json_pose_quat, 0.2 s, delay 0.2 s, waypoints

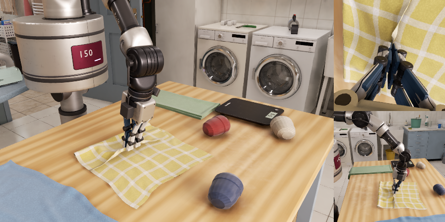R 546 -178 901, -24 0 -97, 96 -11 -24, 2. Camera 1101 -721 1334, -56 72 -40, 79 61 -1
{"arm": {"position": [0.546, -0.178, 0.901], "rotation": [0.083, -0.738, -0.664, 0.090], "gripper": 0.002}}

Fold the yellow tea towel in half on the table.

{"arm": {"position": [0.634, -0.186, 0.901], "rotation": [-0.040, -0.742, -0.669, -0.009], "gripper": 0.000}}
